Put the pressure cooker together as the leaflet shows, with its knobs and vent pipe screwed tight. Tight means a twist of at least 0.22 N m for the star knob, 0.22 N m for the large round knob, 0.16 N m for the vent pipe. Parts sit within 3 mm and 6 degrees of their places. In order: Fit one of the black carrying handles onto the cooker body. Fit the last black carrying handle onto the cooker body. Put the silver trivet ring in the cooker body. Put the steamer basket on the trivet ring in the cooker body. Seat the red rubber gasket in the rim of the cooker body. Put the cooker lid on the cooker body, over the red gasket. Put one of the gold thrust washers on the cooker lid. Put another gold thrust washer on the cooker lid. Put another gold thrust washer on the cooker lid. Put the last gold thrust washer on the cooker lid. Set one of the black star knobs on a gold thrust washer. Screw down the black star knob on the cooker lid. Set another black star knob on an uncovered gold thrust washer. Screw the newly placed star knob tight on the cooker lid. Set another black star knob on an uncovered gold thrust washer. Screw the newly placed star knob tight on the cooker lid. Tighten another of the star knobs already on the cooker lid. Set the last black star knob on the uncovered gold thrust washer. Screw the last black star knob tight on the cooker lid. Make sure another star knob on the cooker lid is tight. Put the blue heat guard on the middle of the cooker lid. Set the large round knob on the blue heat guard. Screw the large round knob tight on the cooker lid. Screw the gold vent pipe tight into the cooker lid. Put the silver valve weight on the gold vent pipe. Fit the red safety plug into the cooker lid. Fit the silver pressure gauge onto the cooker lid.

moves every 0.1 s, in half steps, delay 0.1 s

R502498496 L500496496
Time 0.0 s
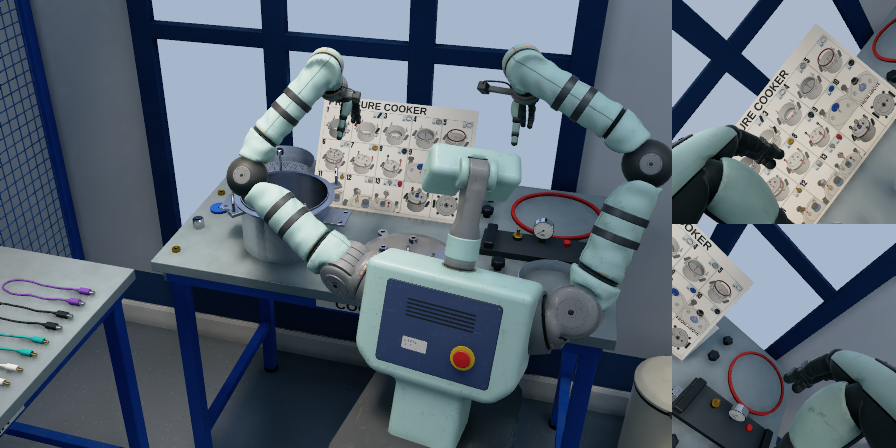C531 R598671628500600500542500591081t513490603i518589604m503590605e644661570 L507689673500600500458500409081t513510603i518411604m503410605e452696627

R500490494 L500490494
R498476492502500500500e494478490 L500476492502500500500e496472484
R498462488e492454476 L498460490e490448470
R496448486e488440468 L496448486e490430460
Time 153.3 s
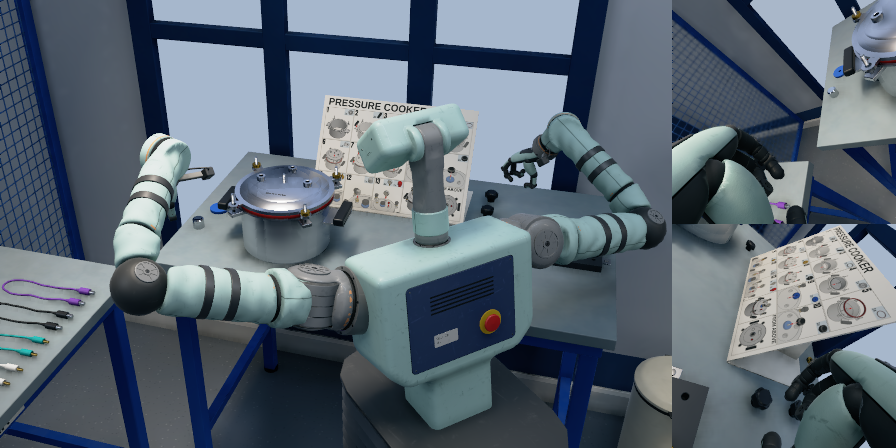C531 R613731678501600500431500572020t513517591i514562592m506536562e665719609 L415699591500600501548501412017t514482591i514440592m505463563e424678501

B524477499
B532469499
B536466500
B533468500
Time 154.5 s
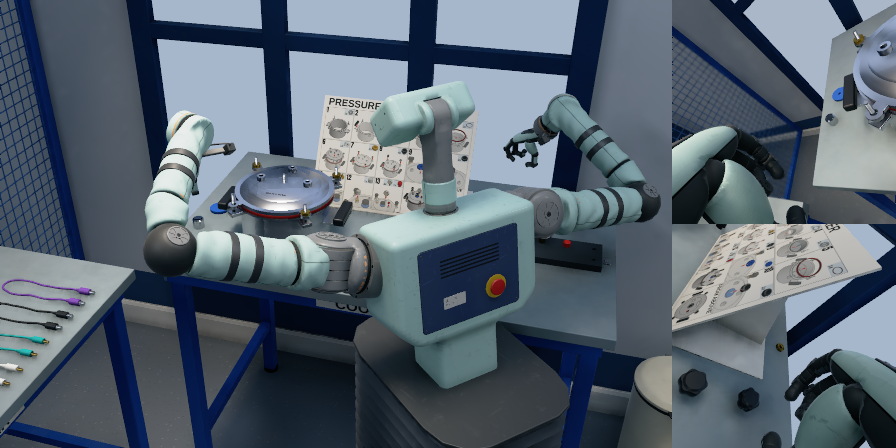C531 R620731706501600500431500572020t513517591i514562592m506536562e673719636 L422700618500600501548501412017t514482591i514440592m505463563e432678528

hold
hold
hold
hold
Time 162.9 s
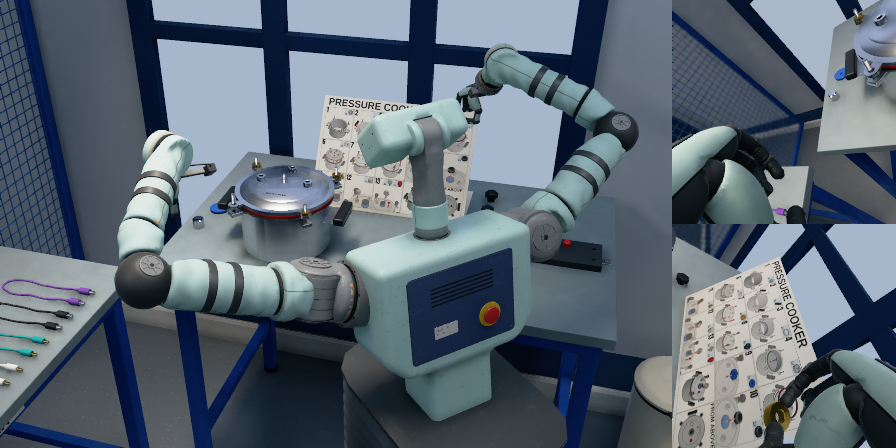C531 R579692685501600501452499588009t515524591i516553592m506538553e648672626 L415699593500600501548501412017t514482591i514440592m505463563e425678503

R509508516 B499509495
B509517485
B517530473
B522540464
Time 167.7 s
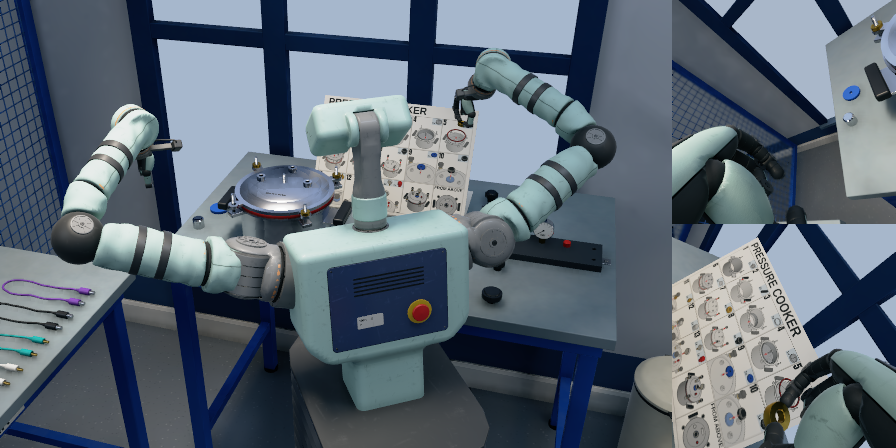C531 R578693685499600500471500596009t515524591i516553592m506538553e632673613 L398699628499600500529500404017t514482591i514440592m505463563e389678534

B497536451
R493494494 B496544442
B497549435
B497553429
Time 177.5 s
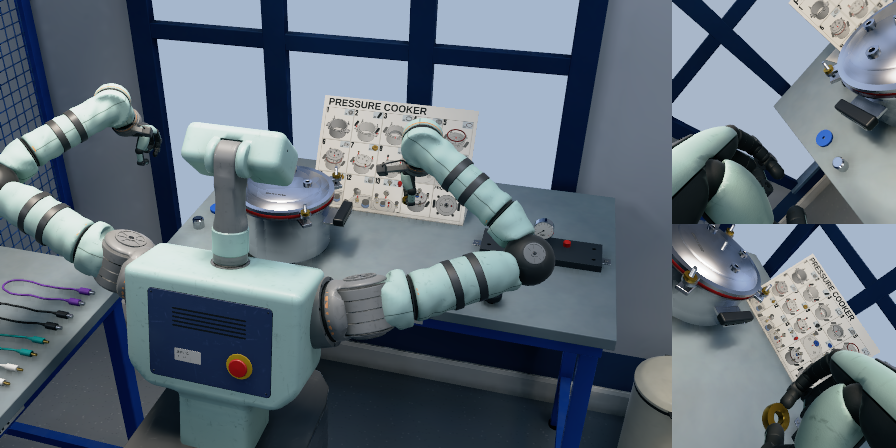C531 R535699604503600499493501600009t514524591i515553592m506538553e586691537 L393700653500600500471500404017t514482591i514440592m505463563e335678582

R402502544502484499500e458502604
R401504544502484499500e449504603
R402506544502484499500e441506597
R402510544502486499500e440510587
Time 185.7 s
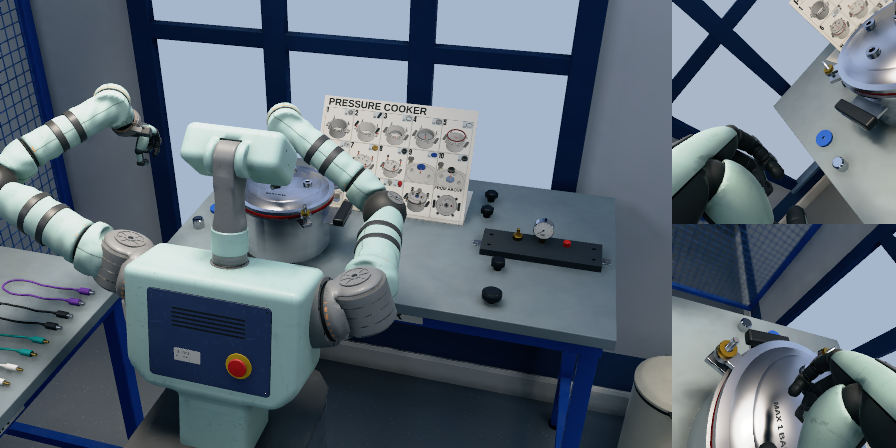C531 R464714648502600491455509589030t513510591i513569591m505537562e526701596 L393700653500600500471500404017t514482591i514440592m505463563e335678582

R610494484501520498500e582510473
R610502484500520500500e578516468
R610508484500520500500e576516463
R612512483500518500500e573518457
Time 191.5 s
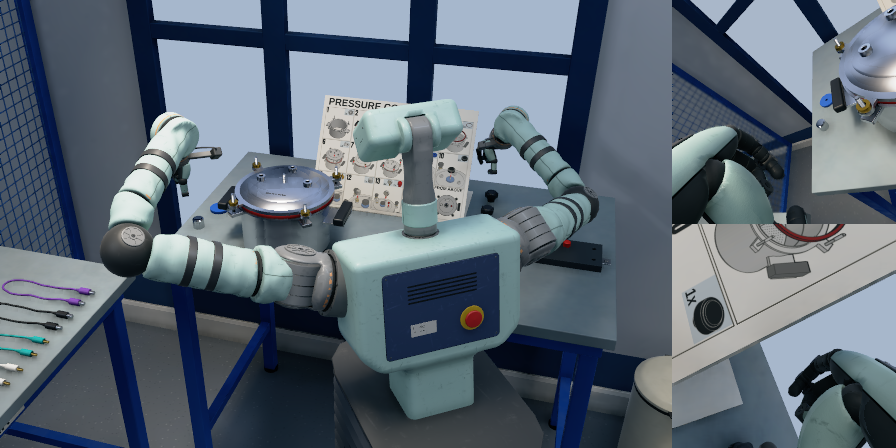C531 R600742722500600500475500597030t513510591i513569591m505537562e639722638 L418700617500600500533500406017t514482591i514440592m505463563e413678524

hold
hold
hold
hold
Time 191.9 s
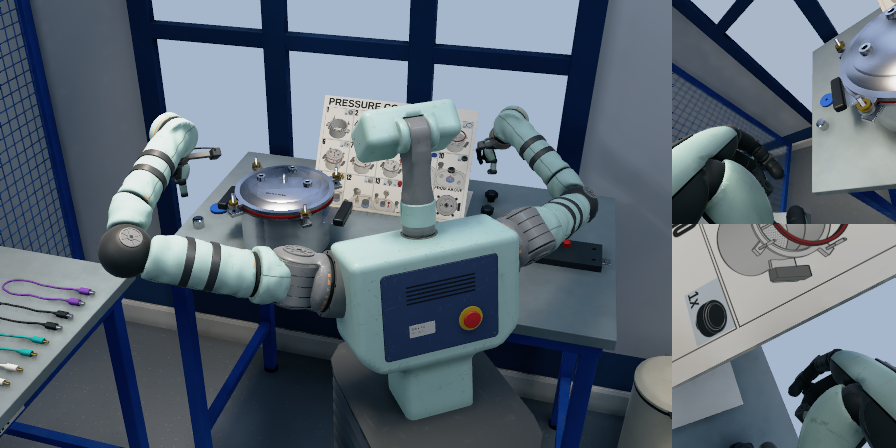C531 R601742722500600500475500597030t513510591i513569591m505537562e639722638 L418700617500600500533500406017t514482591i514440592m505463563e413678524

hold
R512510496
R525526494500502500500
R530530493
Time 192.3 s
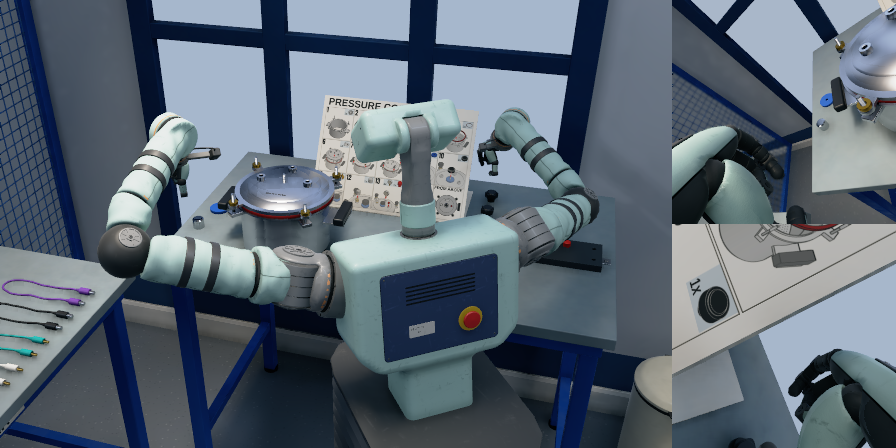C531 R602744721500600500475500597030t513510591i513569591m505537562e639723637 L418700617500600500533500406017t514482591i514440592m505463563e413678524

R527528495
R517516495
hold
hold
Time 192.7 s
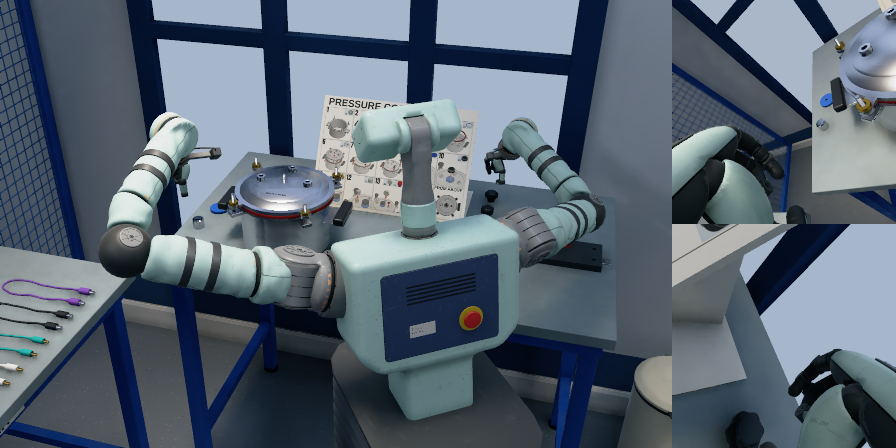C531 R607750721500600500476500597030t513510591i513569591m505537562e642725634 L418700617500600500533500406017t514482591i514440592m505463563e413678524

hold
R499514497502502501500
R500530500
R500540500
R501544498
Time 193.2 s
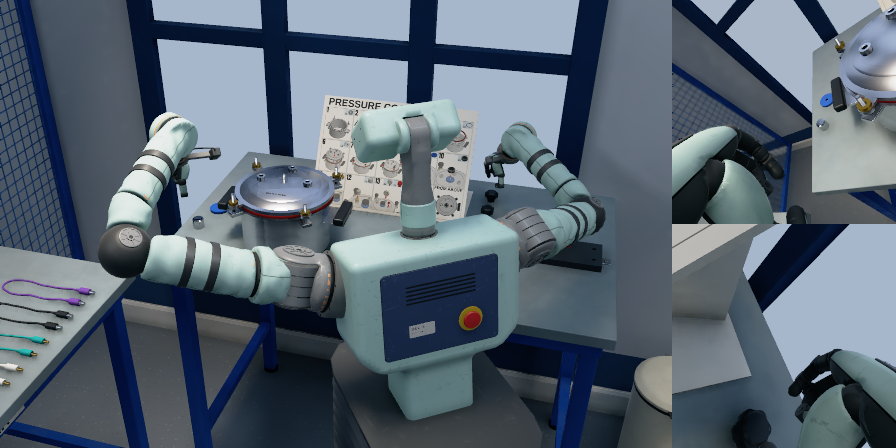C531 R606753721500600501477500597030t513510591i513569591m505537562e642727633 L418700617500600500533500406017t514482591i514440592m505463563e413678524

R501536498
R501522498t500502500i500497500
R501510496t501505500i501495500
R499504497i501495500
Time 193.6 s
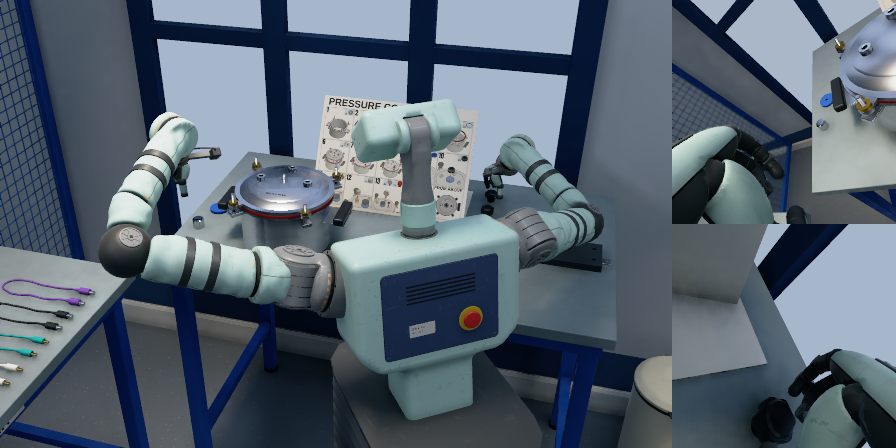C531 R607761721500600500477500597029t513510591i513568592m505537562e642731632 L418700617500600500533500406017t514482591i514440592m505463563e413678524

Rt501505500i501495500
R501496498i500495500
Ri500495500
Rt499498500i500499500
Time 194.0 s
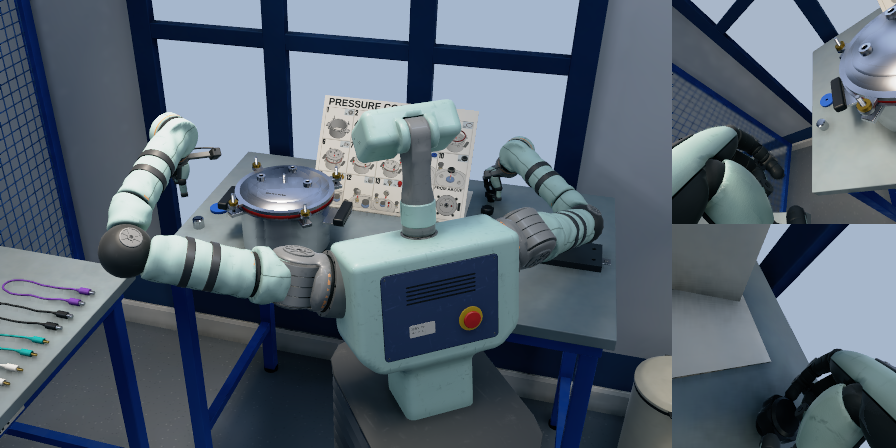C531 R606762721500600500477500597021t514516591i514562592m505537562e642731632 L418700617500600500533500406017t514482591i514440592m505463563e413678524

Rt500501499i501497499m500500499
Rt500505498i501494497m500500497
R501494498t501507498
R501480498t500507499i501492498m500500497
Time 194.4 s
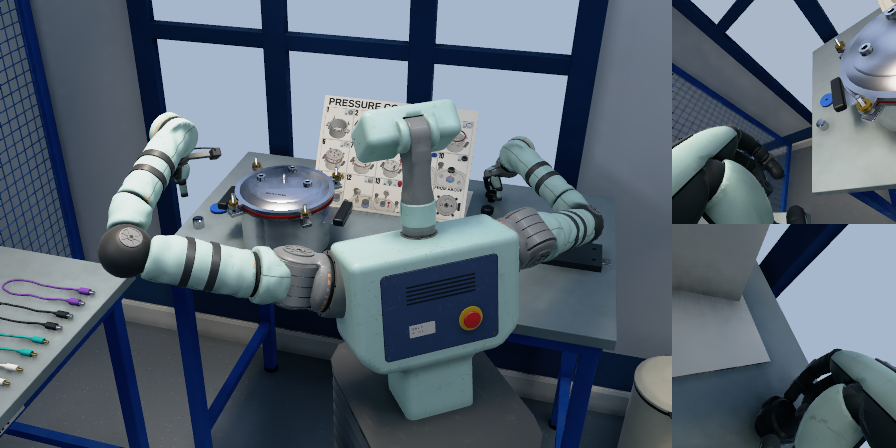C531 R607762721500600501477500597020t513516590i514560591m505537561e642731632 L418700617500600500533500406017t514482591i514440592m505463563e413678524

R499464496t501508498m500500497
R498454482500498500500
R498448463500494500500m500500497
R495446437500490500500
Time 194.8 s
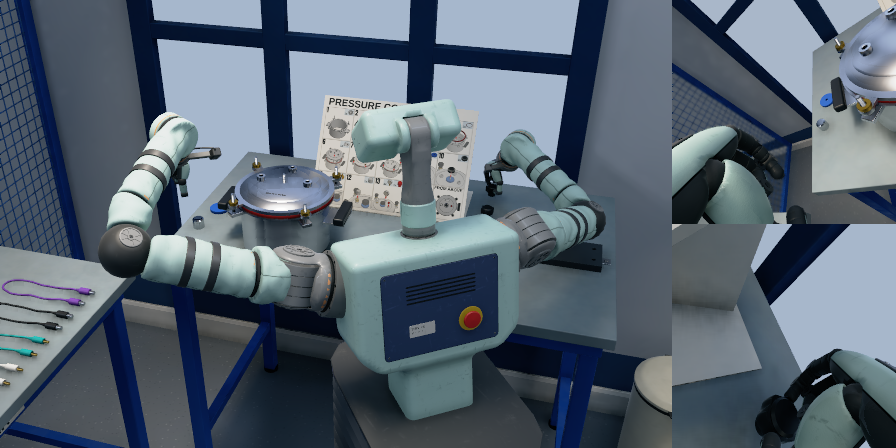C531 R606756720500600501476499597019t514517591i514560591m505537558e643728632 L418700617500600500533500406017t514482591i514440592m505463563e413678524

R492446414499486502500m500500498
R485448404497484501500m500500498
R474448404497482501500m500500498e537464462
R454452414497482501500m500501498
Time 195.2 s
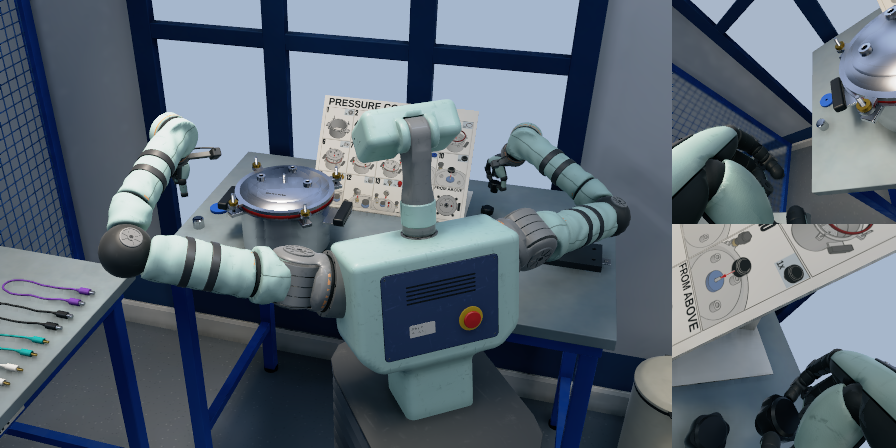C531 R604745703500600501467499595019t514517591i514560592m505537555e654720623 L418700617500600500533500406017t514482591i514440592m505463563e413678524

R435456426498480499500
R419460442498480499500
R406464452497482501500e473484541
R400468459497482501500e460496554
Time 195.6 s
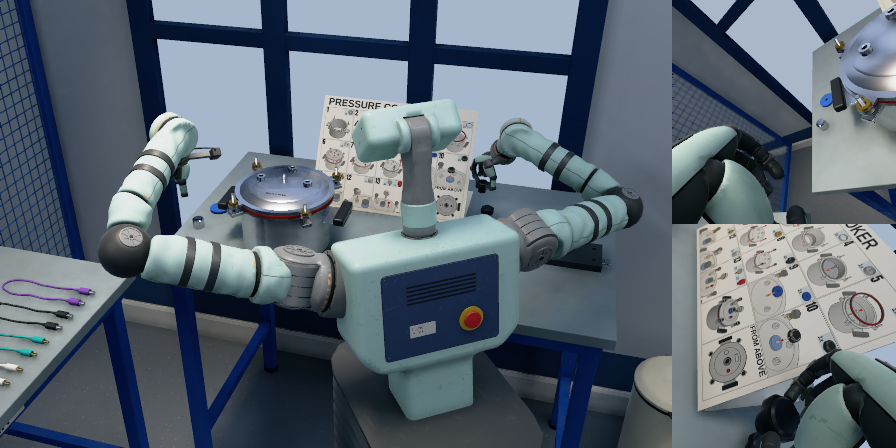C531 R591736687501600501454499589019t514517591i514560592m505538553e656713621 L418700617500600500533500406017t514482591i514440592m505463563e413677525

R399470462497482501500e449500561
R399468462499482502500e443500561
R399472461499482502500e437502560
R397476460499482502500e428502560
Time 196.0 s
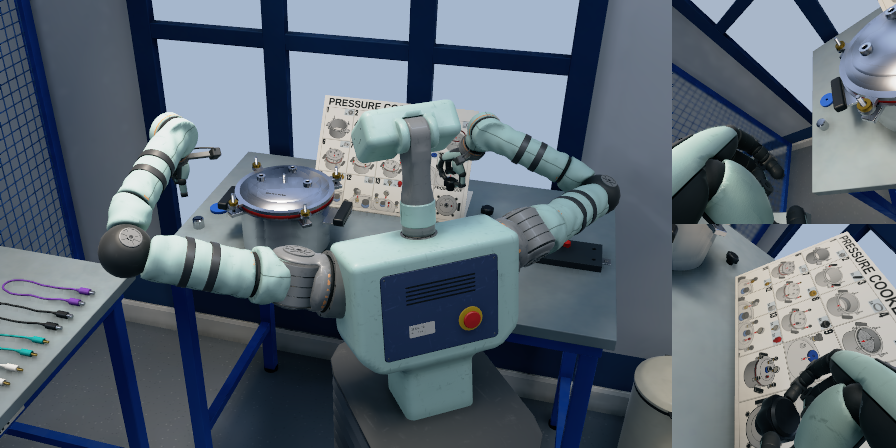C531 R569730679501600500443500582019t514517591i514560592m505538553e646712633 L418700617500600500533500406017t514482591i514440592m505463563e413678525

R397478460499484502500e421502557
R397480460499484502500e416500553
R398484458499484502500e413500548
R398486458499482502500e410498540
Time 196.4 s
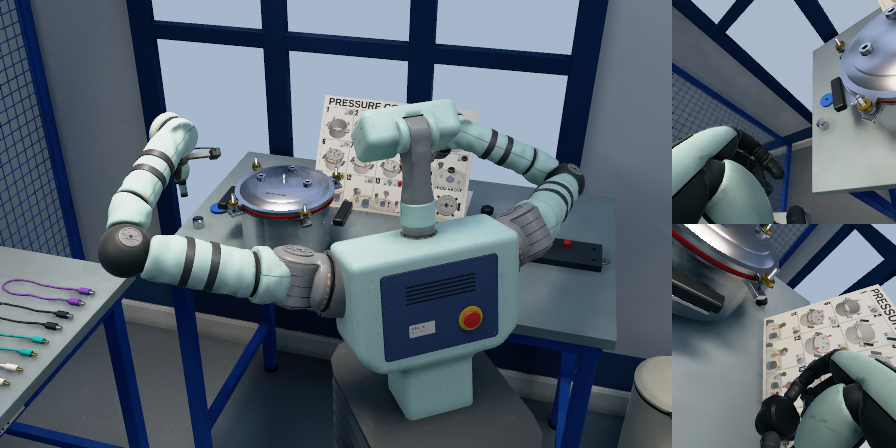C531 R546726671501600500434501575019t514517591i514560592m505538553e629711646 L418700617500600500533500406017t514482591i514440592m505463563e413678525

R400486459501482503500e406498533
R403486456501482503500e406498526
R404484454499482502500e404496521
R405482452499482502500e402490514
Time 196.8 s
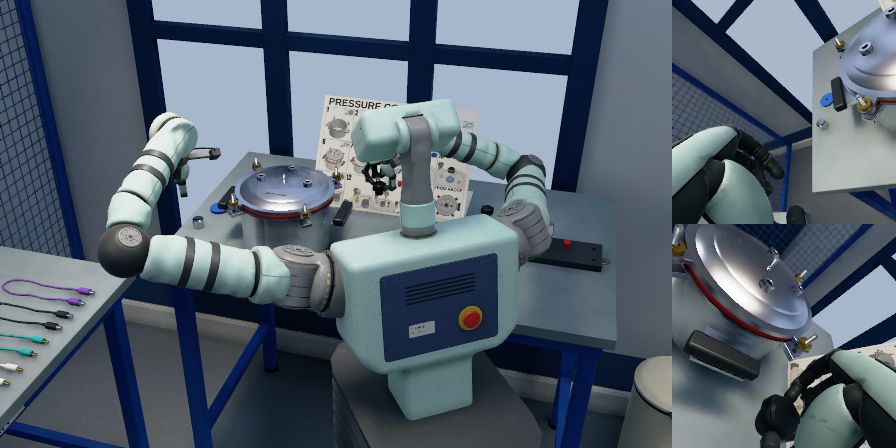C531 R523723662501600500424501565019t514517591i514560592m505538553e609710654 L418700617500600500533500406017t514482591i514440592m505463563e413678524

R405480450501484503500e403488506
R408476449501484503500e403486498
R411474446499484502500e405484492
R414472442499484502500e409482487
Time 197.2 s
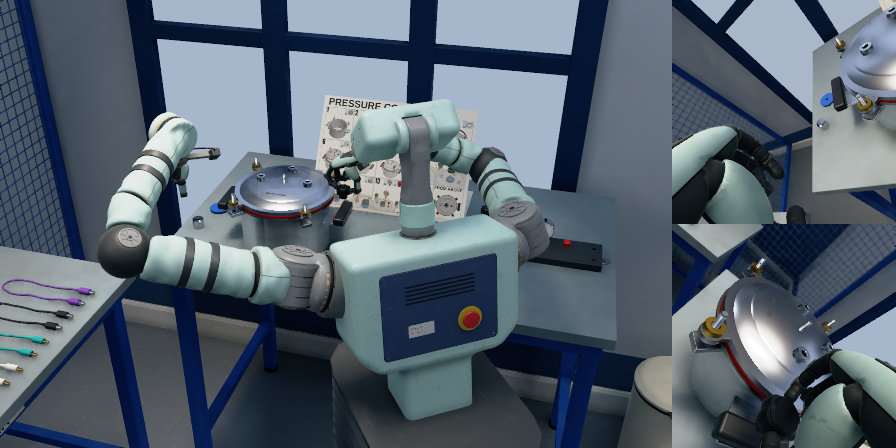C531 R502720651501600500417501555019t514517591i514560592m505538553e587706655 L418700617500600500533500406017t514482591i514440592m505463563e413678524

R422472445499486502500e417484482
R441476458499490502500
R463484472501492504500
R486492487
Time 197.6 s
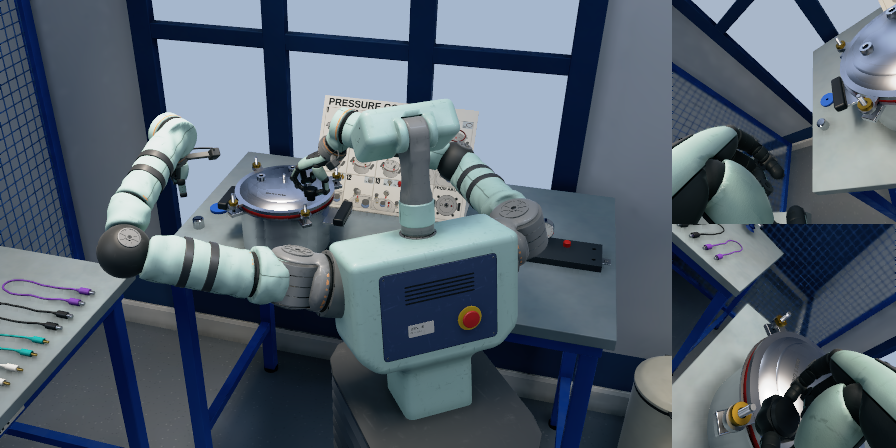C531 R484714640502600500411502546019t514517591i514560592m505538553e569700652 L417700617500600500533500406017t514482591i514440592m505463563e413677524

Rt500506498i501493498
Rt500504499i501495499
Rt500503499i501496499
R503496499500500500500m500500501
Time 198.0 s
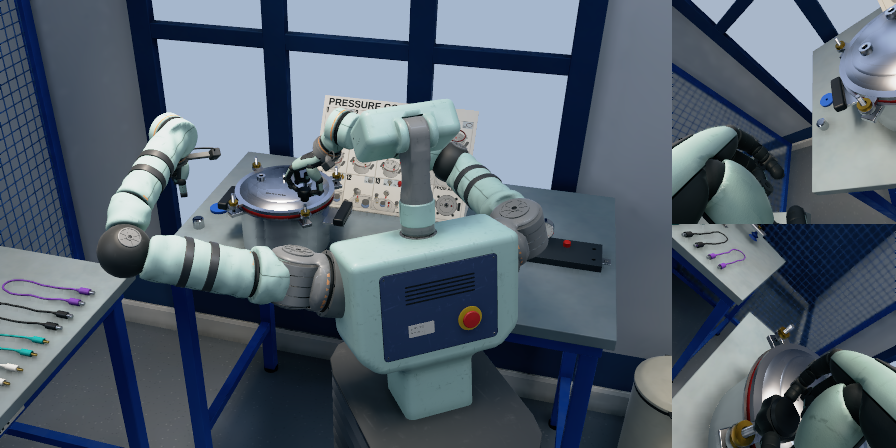C531 R482714638500600500411500545019t514517591i514560592m505538553e567701651 L418700617500600500533500406017t514482591i514440592m505463563e413677524

hold
R503500499
R503504499
R503506499
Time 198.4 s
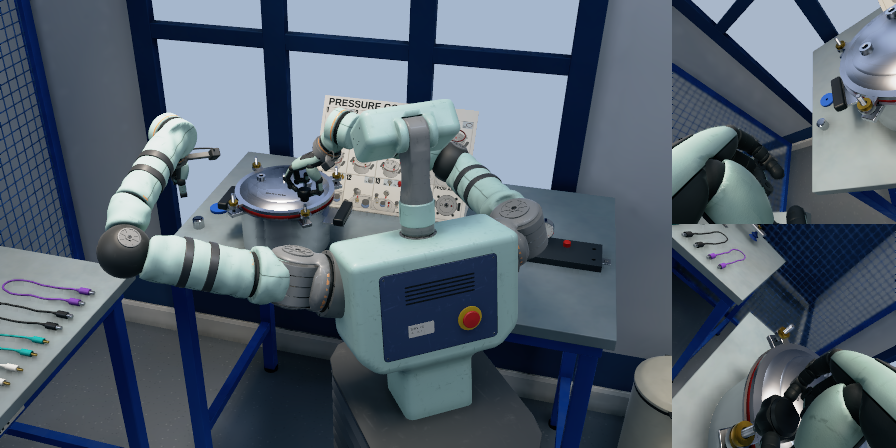C531 R482714638500600500411500545020t514517591i514560592m505538554e567701651 L418700617500600500533500406017t514482591i514440592m505463563e413677524

R503508499
R503508497
R503508497
R503508499
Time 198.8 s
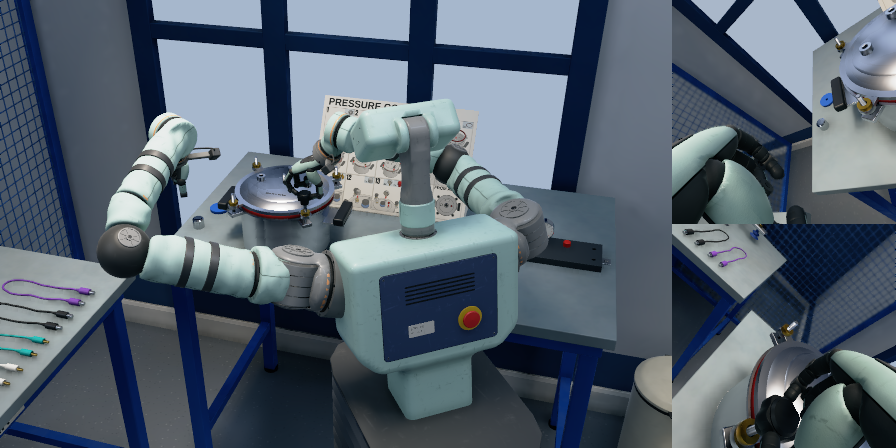C531 R482716638500600500411500545020t514517591i514560592m505538554e567702651 L418700617500600500533500406017t514482591i514440592m505463563e413677524

R503508499
R503508499
R503508499
R503506499
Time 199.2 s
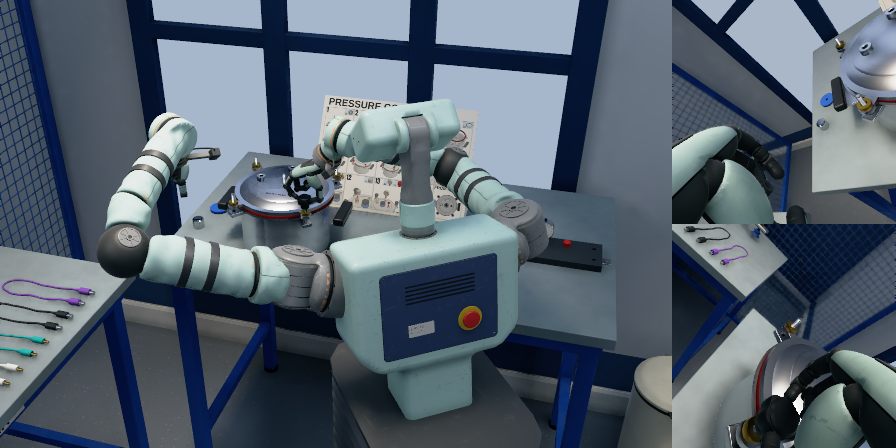C531 R482719638500600500411500545020t514517591i514560592m505538554e568704651 L418700617500600500533500406017t514482591i514440592m505463563e413677524

hold
Rm500500501
hold
hold
R503498499500546500500t500504498i500495498
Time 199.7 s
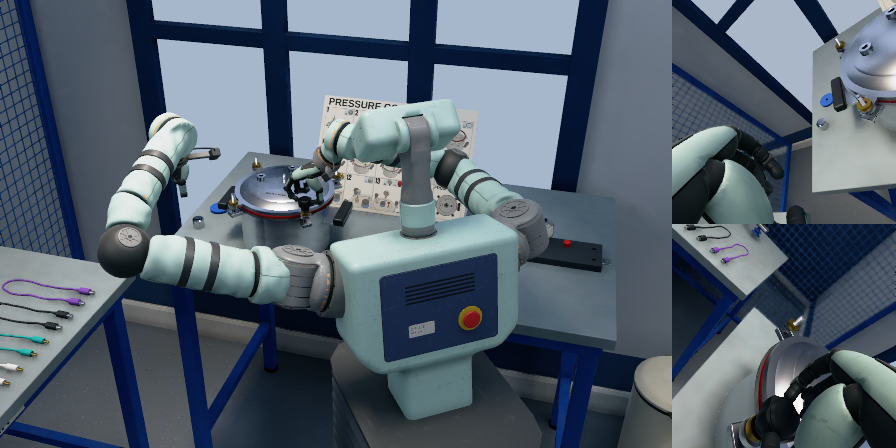C531 R482720638500600500411500545020t514516591i514560592m505538555e568705651 L418700617500600500533500406017t514482591i514440592m505463563e413677524

R503498499500592500500i500494498m500500499
R503496499500606500500t500505498
R503496499500608500500t501504499i501495499e448390456
R504496499500610500500t500501500i500498500
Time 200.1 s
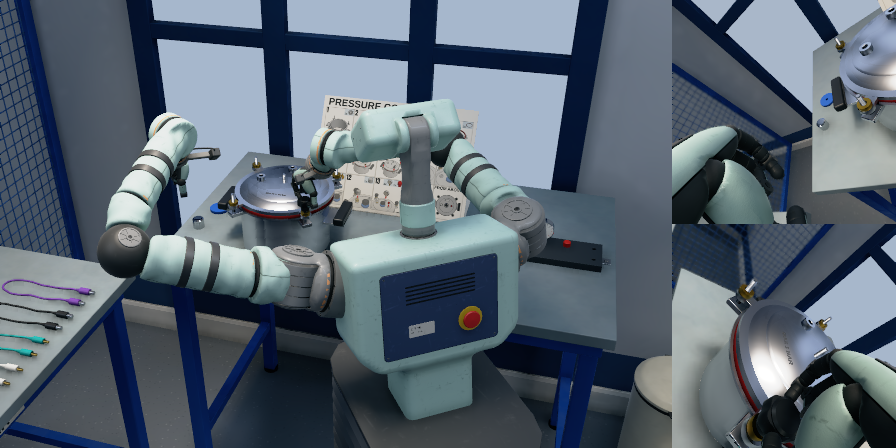C531 R482720638500600499456501590019t513517591i514560591m505538554e563689648 L418700617500600500533500406017t514482591i514440592m505463563e413677524

R505496498502602501500t500499500i500501500m500500501
R503494499502564501500t500498500
R503494499500514500500t500497500i500502500
R504498499500456500500t500497500i500502500e527524531
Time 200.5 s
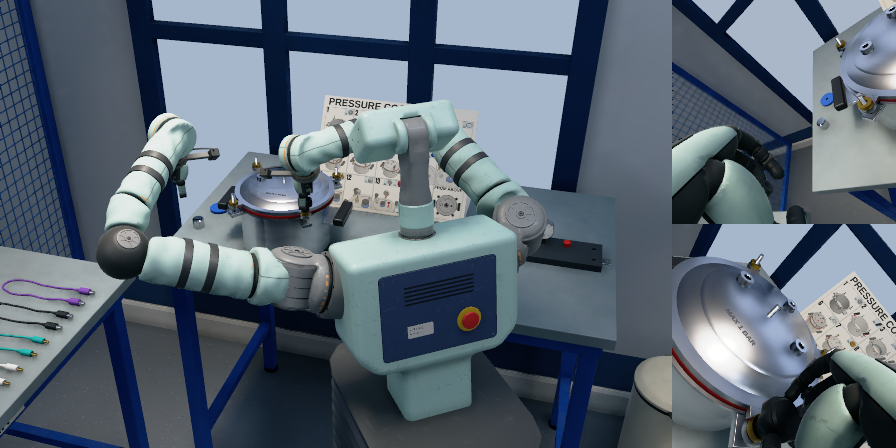C531 R482720638500600500513500599022t513515591i514562592m505538555e552669635 L417700617500600500533500406017t514482591i514440592m505463563e413678525

R504498499500412500500i500502500
R503496497500394500500t500499500i499502500m500500501
R503498499500392500500t500501500m500499504
R500498500500392500500i500501500m500499505e548626544
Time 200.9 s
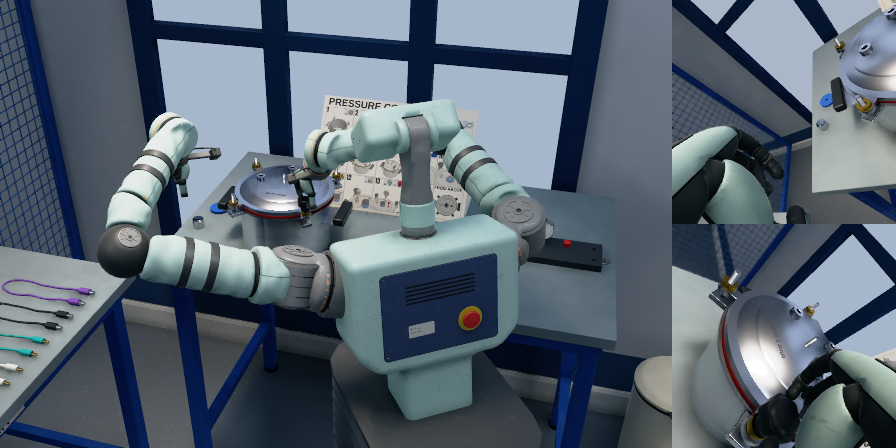C531 R482720638501600499451501587025t513513591i513564592m505538555e561681646 L418700617500600500533500406017t514482591i514440592m505463563e413677525

R501498498499392502500m500500505
R503498499499390502500m500500504
R503496499499390502500
R503498499499392502500e486560491
